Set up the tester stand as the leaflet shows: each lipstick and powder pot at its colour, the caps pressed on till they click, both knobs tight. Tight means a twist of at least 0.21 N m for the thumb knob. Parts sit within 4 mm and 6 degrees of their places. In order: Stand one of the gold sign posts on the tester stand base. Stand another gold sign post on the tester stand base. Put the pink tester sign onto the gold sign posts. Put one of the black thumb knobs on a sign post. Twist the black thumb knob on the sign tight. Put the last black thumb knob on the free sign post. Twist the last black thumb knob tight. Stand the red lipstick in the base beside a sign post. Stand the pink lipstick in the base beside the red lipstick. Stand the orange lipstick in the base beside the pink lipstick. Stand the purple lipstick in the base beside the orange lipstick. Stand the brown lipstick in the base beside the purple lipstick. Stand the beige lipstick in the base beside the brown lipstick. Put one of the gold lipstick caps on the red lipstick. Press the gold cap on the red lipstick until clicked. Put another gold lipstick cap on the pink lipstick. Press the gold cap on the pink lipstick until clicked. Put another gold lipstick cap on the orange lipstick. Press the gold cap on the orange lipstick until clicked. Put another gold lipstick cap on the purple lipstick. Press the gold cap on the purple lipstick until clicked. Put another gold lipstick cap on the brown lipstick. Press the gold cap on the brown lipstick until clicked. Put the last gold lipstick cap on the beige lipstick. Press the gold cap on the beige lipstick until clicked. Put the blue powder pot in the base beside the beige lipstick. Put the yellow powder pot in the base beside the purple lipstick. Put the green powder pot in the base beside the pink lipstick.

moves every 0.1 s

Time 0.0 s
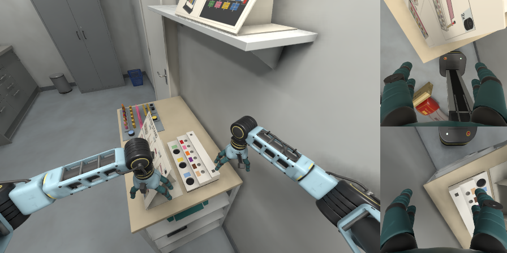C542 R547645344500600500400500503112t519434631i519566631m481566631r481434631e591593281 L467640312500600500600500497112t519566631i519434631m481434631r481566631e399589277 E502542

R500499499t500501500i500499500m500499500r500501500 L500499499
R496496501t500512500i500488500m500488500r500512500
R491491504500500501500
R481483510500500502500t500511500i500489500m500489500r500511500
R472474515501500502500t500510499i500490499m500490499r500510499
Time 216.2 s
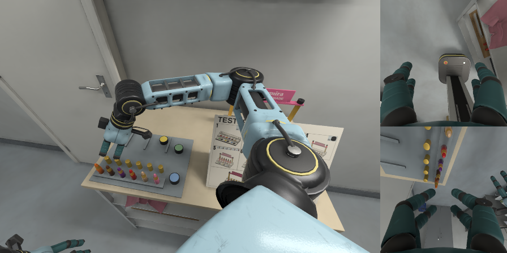C545 R438602324450587496508500400028t519478631i519522631m481522631r481478631e539559346 L414641253500600500563500577112t519566631i519434631m481434631r481566631e401589177 E450545

R499499489499506495500
R497500482499512491500
R496501477500515490500
R497509475502517492500
R500518476504517497500
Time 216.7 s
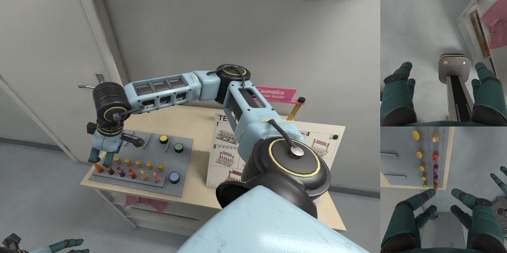C545 R437602317460591505490501401028t519478631i519522631m481522631r481478631e530557346 L414639253500600500563500577112t519566631i519434631m481434631r481566631e401588178 E450545

R506531484505514502500
R513541493504509505500
R521549507502503506500
R527551517499499506500
R525542524498497506500
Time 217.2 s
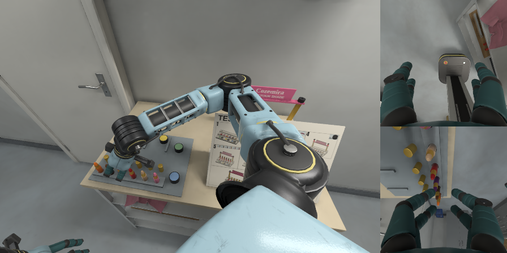C545 R442618317456589512480503402028t519478631i519522631m481522631r481478631e534563346 L414639253500600500563500577112t519566631i519434631m481434631r481566631e401588178 E450545

R519529524498497505500
R511516518499498504500
R505507510
hold
hold
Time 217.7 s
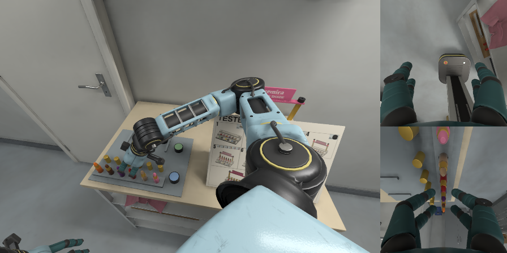C545 R446626324451587509483500401028t519478631i519522631m481522631r481478631e544565345 L414639253500600500563500577112t519566631i519434631m481434631r481566631e400588178 E450545

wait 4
R501500500
hold
hold
R501499499
hold
hold
R494510500499500500500e491501501
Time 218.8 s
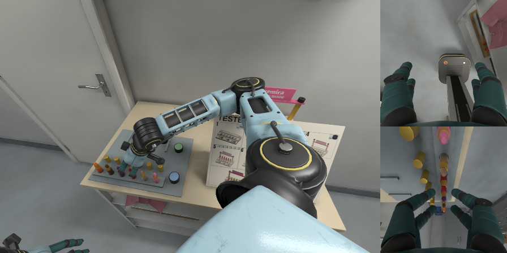C545 R446626324451587509483500401028t519478631i519522631m481522631r481478631e544565345 L414639253500600500563500577112t519566631i519434631m481434631r481566631e400588178 E450545

R487520502e484505501
R484526502499501501500
R485524502
R490519501
R493514500
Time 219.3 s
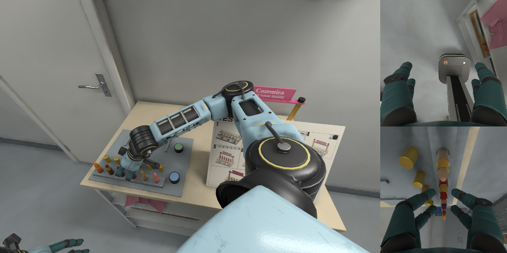C545 R441635325450586508482499402028t519478631i519522631m481522631r481478631e539568345 L414639253500600500563500577112t519566631i519434631m481434631r481566631e401588178 E450545

R496508500
hold
hold
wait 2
R501501499t500511500i500488500m500488500r500512500
R501501500
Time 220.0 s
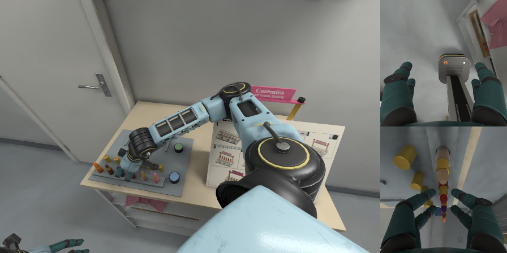C545 R440637325450586508482499402025t519479631i519521631m481521631r481479631e537570345 L414639253500600500563500577112t519566631i519434631m481434631r481566631e400588178 E450545

R500501500t500511500m500490500
Rt500503499i500494498m500494498r500506498
Rt500502499i500493497m500496498r500505498
Rt500504498i500491496m500494497r500506497
R501500499t500506498i500491497
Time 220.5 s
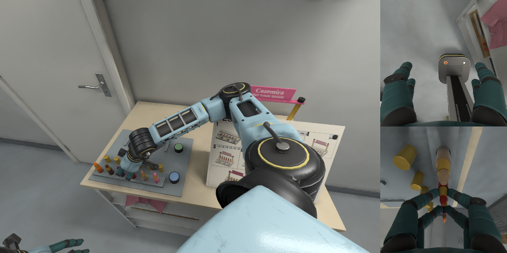C545 R440637325450586508482499402011t519486631i519513631m481509629r481492629e537570345 L414639253500600500563500577112t519566631i519434631m481434631r481566631e400588178 E450545

Ri500492498m500496499
hold
hold
hold
R500489499
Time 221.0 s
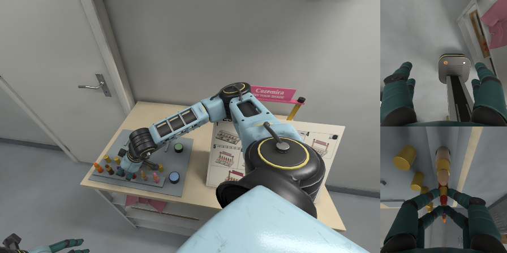C545 R440637325450586508482499402010t519487631i519513632m481507629r481493629e537570345 L414639253500600500563500577112t519566631i519434631m481434631r481566631e400588178 E450545

R500480499
R500480500
R501490499
hold
hold
hold
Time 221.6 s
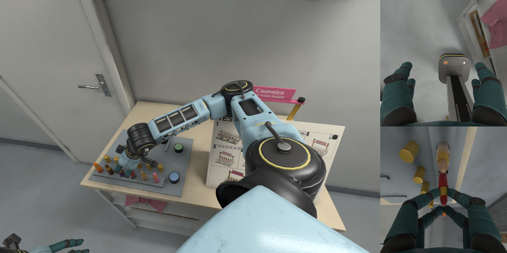C545 R440632325450586508482499402010t519487631i519513632m481507629r481493629e538568345 L414639253500600500563500577112t519566631i519434631m481434631r481566631e400588178 E450545

hold
R501497499e499494501 L501497499
R501490499e498489501 L501491499e500491501
R501481499e498480500 L500481499e500482501
R501473499e499474500 L500473499e499474501
R501469499e499472500 L501468499e499472501
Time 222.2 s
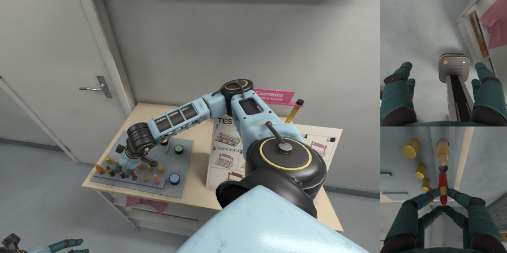C545 R440631325450586509482499402010t519487631i519513632m481507629r481493629e538567345 L414639253500600500563500577112t519566631i519434631m481434631r481566631e400588177 E450545

R501469499e499472500 L501469499e499472501
R500473499e498474500 L501474500e500474501
R500482500e498480500 L500483500e501480501
hold
hold
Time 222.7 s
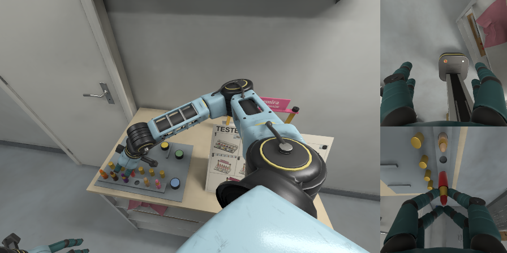C545 R440632325450586509482499402010t519487631i519513632m481507629r481493629e537567345 L414639253500600500563500577112t519566631i519434631m481434631r481566631e400588178 E450545

R501499499 L501499499
hold
hold
R508498506500501499500
R517498514499503498500
R530497526498506497500
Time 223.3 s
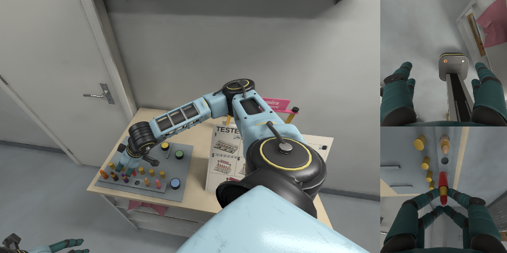C545 R442632327451587509481499402010t519487631i519513632m481507629r481493629e540567345 L414639253500600500563500577112t519566631i519434631m481434631r481566631e401588178 E450545

R540496535497508496500
R548495541496510496500
R551494545496510495500
R553493546497511495500t500505499i500491497r500502500
R553493547497511496500
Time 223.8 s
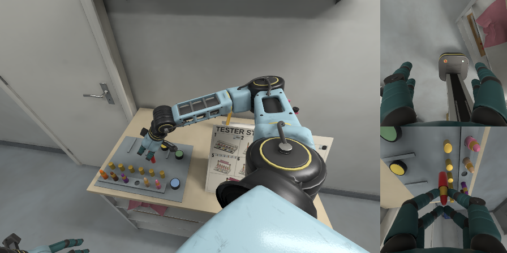C545 R460630344457590510468496405010t519487631i519513632m481507629r481493629e558563342 L414639253500600500563500577112t519566631i519434631m481434631r481566631e400588177 E450545

R553492547498511496500
R552491547498510497500
R553490547499510497500
R552489547499510498500
R553489546500510498500
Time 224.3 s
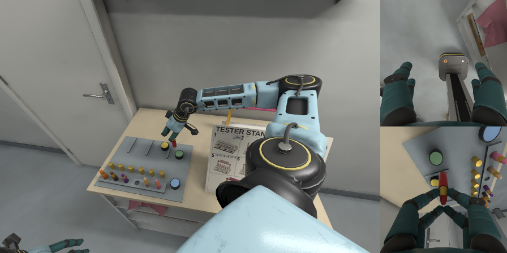C545 R481626364463592513455494411010t519487631i519513632m481507629r481493630e574558335 L414639253500600500563500577112t519566631i519434631m481434631r481566631e400588178 E450545

R554490545501510499500
R557492541502510499500e525495480
R560495537502510500500e525497478 Le500503501
R563500530502511500500
R566504523503510500500
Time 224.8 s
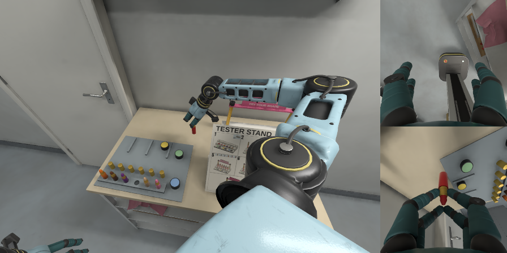C545 R505623381465592520442496418010t519487631i519513632m481507629r481493630e584555326 L414638253500600500563500577112t519566631i519434631m481434631r481566631e400588178 E450545

R568510514504510500500
R569513507504510501500e527494465
R569517501504510502500e525497464
R568519499505509502500
R567521501505509501500
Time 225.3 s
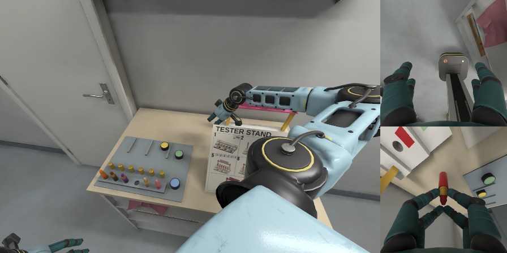C545 R533630385467590529432498427010t519487631i519513632m481507629r481493630e595554312 L414639253500600500563500577112t519566631i519434631m481434631r481566631e400588178 E450545

R564521505505510501500
R555519513504511502500
R544516520503510502500t500504499i500493497m500499500r500501500
R530511525502509501500
R518507524501507501500i500492496r500502499
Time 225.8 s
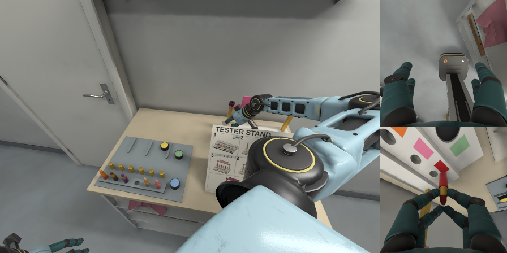C545 R554638392469587538422500437010t519486632i519513632m481507630r481493630e597555308 L414639253500600500563500577112t519566631i519434631m481434631r481566631e400588178 E450545

R508503518t500505498i500491497m500498499e496507510
R503501509
R501499503i500492497
Ri500493497r500501499
Rt500504499m500499500
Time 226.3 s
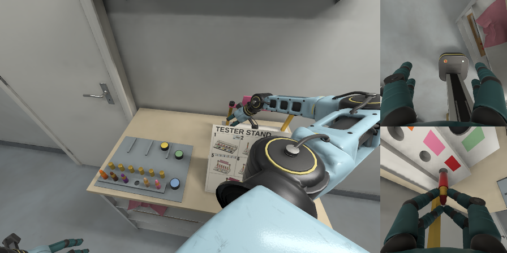C545 R556639397470587539420500440010t519486631i519513632m481507629r481493629e596556310 L414639253500600500563500577112t519566631i519434631m481434631r481566631e400588178 E450545

hold
Rr500501500
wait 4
R500499498
hold
hold
R500500496502501498500
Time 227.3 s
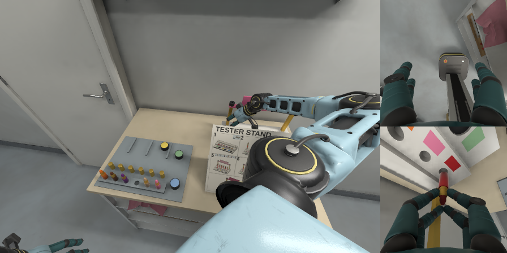C545 R556639397470587540420500440010t519486632i519513631m481507630r481493630e596556310 L414639253500600500563500577112t519566631i519434631m481434631r481566631e400588178 E450545

R500501495503500496500
R500501495503500496500t500505498i500494498
R500501497
R500503498
R500504499
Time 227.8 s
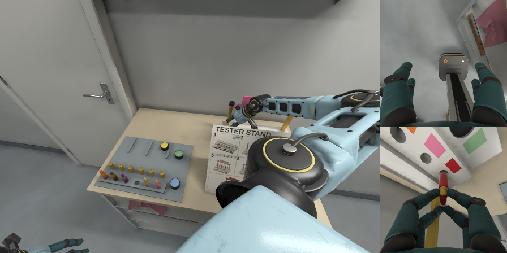C545 R556640396473587542420505440010t519487631i519513631m481507630r481493630e596555310 L414639253500600500563500577112t519566631i519434631m481434631r481566631e400588178 E450545

R500506499
R500506499
R500505498
hold
hold
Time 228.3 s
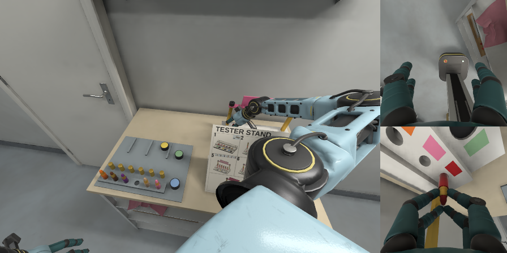C545 R556642396473587542420505440010t519487631i519513631m481507630r481493630e595555311 L414639253500600500563500577112t519566631i519434631m481434631r481566631e400588178 E450545

hold
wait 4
R500503499
R500506499
R500509500
R501508499
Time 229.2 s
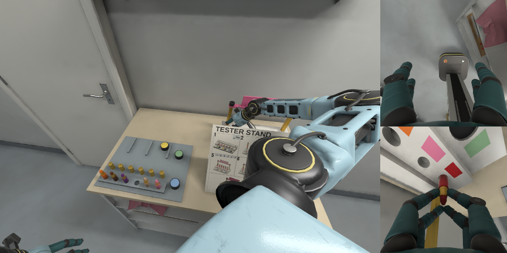C545 R556644396473587542420505440010t519487631i519513631m481507630r481493630e595556312 L414639253500600500563500577112t519566631i519434631m481434631r481566631e400588178 E450545

R501505499
hold
hold
hold
Rt500502499i500497499m500499500
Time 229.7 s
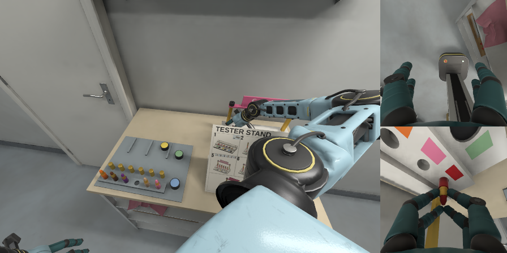C545 R556645396473587542420505440010t519487631i519513631m481507630r481493630e594556313 L414639253500600500563500577112t519566631i519434631m481434631r481566631e400588178 E450545

Rt500499500i500499500m500501500r500501500
Rt500498500i500502500m500502500r500498500
Rt500496500i500504500m500505500r500495500
Rt500491500i500510500m500512501r500488501
Ri500508500m500512501r500488501
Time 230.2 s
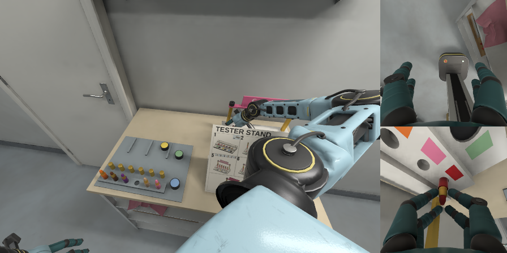C545 R556646396473587542420505440019t519482631i519517632m481512630r481489630e594556313 L414639253500600500563500577112t519566631i519434631m481434631r481566631e400588178 E450545

Rt500496500r500490501
Ri500502499m500505500
Rm500503500r500497500
hold
Rr500499500
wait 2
R502491495
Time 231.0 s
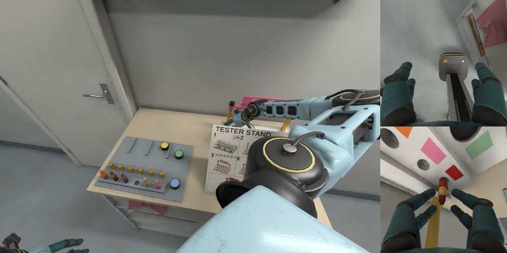C545 R556645396473587542420505440028t519478631i519522631m481522631r481478631e594556313 L414639253500600500563500577112t519566631i519434631m481434631r481566631e400588178 E450545

R504484491
R506476486500499500500
R504475484499498501500e511496478
R496478480496496502500
R486484478492493503500
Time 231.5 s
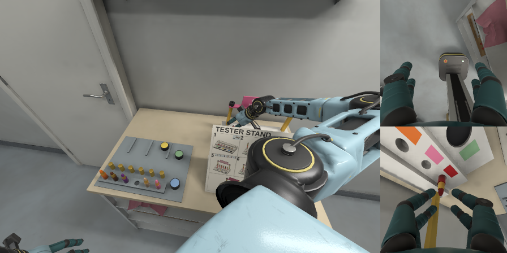C545 R558639392473587541421504439028t519478631i519522631m481522631r481478631e598554306 L414639253500600500563500577112t519566631i519434631m481434631r481566631e400588178 E450545

R474491474487490503500
R464496472484487504500
R458500470482486505500e493505515
R455502470481485505500e491508519
R452504469481485504500
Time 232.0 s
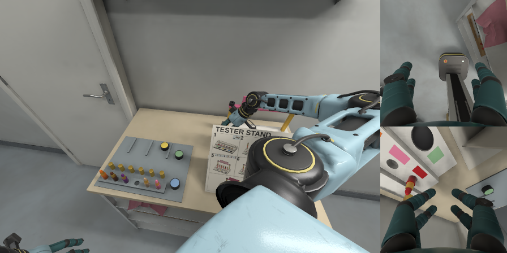C545 R544636380463591517432486428028t519478631i519522631m481522631r481478631e597554308 L414639253500600500563500577112t519566631i519434631m481434631r481566631e400588178 E450545

R448506469481484503500
R443508470481484501500
R439510471481484498500
R436512472483485495500
R434513473485486493500
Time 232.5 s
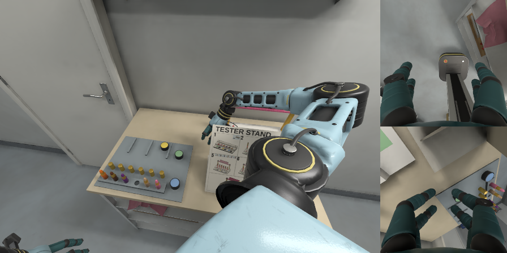C545 R521640367463591484449465421028t519478631i519522631m481522631r481478631e586557324 L414639253500600500563500577112t519566631i519434631m481434631r481566631e400588178 E450545

R433513475488487490500
R433513475490487488500
R434511472492488485500
R436507467493489483500e431509533
R441501460496490480500
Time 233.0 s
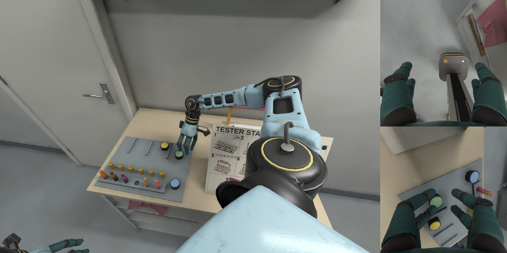C545 R494645356485592464457461419028t519478631i519522631m481522631r481478631e563562340 L414639253500600500563500577112t519566631i519434631m481434631r481566631e400588177 E450545

R447495454499491479500
R455489449502492478500
R462486446503493477500
R467486448505494477500
R469488451506494477500
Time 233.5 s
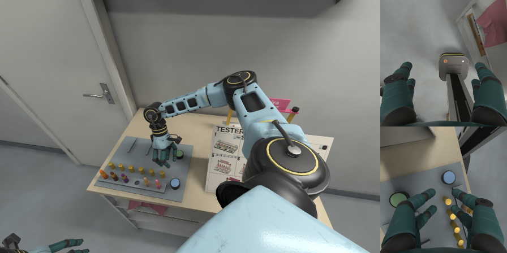C545 R478642338515592465456474414028t519478631i519522631m481522631r481478631e536562346 L414639253500600500563500577112t519566631i519434631m481434631r481566631e400588178 E450545

R469491457507495478500
R471495463507496479500
R476498472507497483500
R483501481506498488500
R490501489504499493500
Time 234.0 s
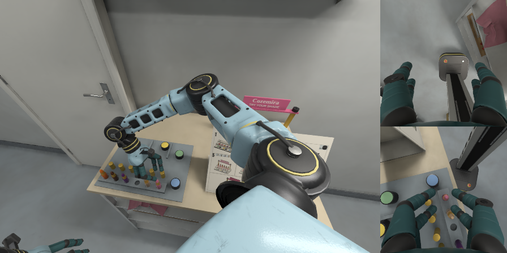C545 R466640323545586476457498410028t519478631i519522631m481522631r481478631e512562342 L414639253500600500563500577112t519566631i519434631m481434631r481566631e401588178 E450545

hold
R499500498
hold
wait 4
R502500500
hold
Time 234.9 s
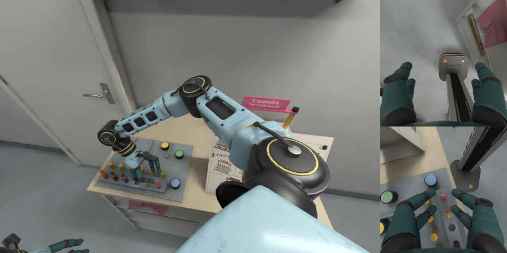C545 R464640322548585478457500410028t519478631i519522631m481522631r481478631e509563340 L414639253500600500563500577112t519566631i519434631m481434631r481566631e401588178 E450545

hold
hold
R508509497
R514519495499500500500
R517524493
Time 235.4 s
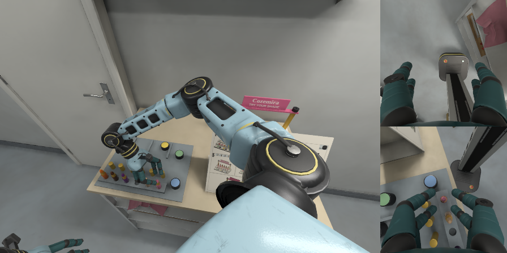C545 R467644321548585477457500409028t519478631i519522631m481522631r481478631e510564341 L414639253500600500563500577112t519566631i519434631m481434631r481566631e401588178 E450545

R516523494e502508500
R512518494500500500500
R509513495
R505508497
R504504498
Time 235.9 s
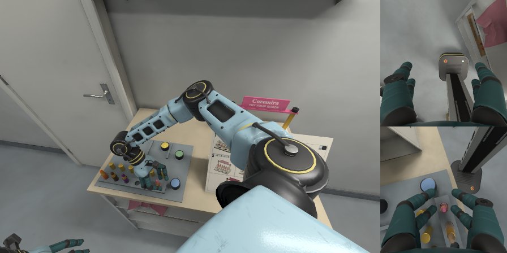C545 R471651319548585477458500409028t519478631i519522631m481522631r481478631e511567341 L414640253500600500563500577112t519566631i519434631m481434631r481566631e401588178 E450545

hold
hold
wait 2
R500500499t500512499i500489500m500488500r500511500
R500501499
Rt500506500i500489500
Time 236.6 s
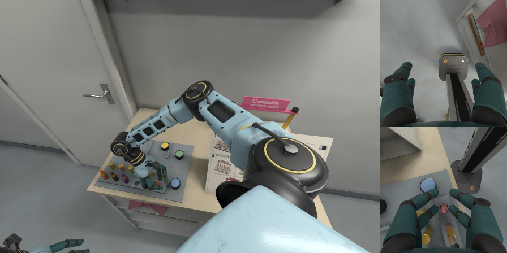C545 R471651319548585477457500409014t519486631i519516631m481515631r481485631e511567341 L414640253500600500563500577112t519566631i519434631m481434631r481566631e401588178 E450545

Rt500504500i500495500m500495500
Rt500501500i500499500m500496499r500503499
Rt500504498i500496498m500493497r500507497
hold
Rm500493497
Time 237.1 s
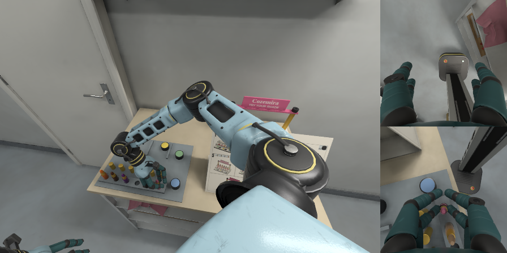C545 R471651319548585477457500409002t519491629i519509629m481513631r481487631e511567341 L414640253500600500563500577112t519566631i519434631m481434631r481566631e401588178 E450545

Rm500493497
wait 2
R501491499
R501481499
R501472500
R504468502
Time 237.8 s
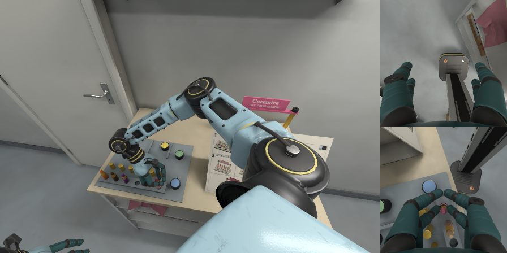C545 R471645319548585477458500409001t519491629i519508629m481513631r481487631e512565342 L414640253500600500563500577112t519566631i519434631m481434631r481566631e401588177 E450545

R510470511500499501500
R519475522499497501500
R530482536499495503500
R540487546498494503500
R546491553499493504500
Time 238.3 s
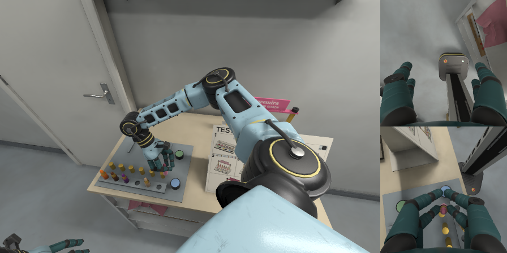C545 R481637331545586479462497407000t519491629i519508629m481513631r481487631e524559345 L414640253500600500563500577112t519566631i519434631m481434631r481566631e401588177 E450545

R549494556499493504500
R550497555499492504500
R552498554499491504500
R554498552499489503500
R556498550500488502500
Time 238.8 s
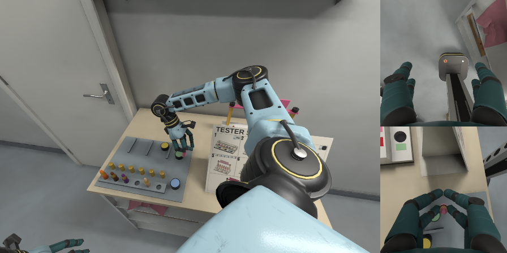C545 R501636354542589482474492404000t519491629i519508629m481513631r481487631e545558346 L414640253500600500563500577112t519566631i519434631m481434631r481566631e400588177 E450545

R559497546500486502500
R561497543500484501500
R565496538501481500500
R567497533501479499500
R569497528502478498500
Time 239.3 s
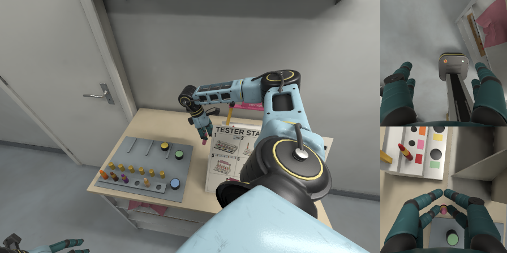C545 R527635371544590492498492400000t519491629i519508629m481513631r481487631e563558340 L414640253500600500563500577112t519566631i519434631m481434631r481566631e400588177 E450545

R570497525502477498500
R571496522503476498500e546507469
R571496519503475497500e547509463
R570498517504474497500e545511460
R567501516505474496500
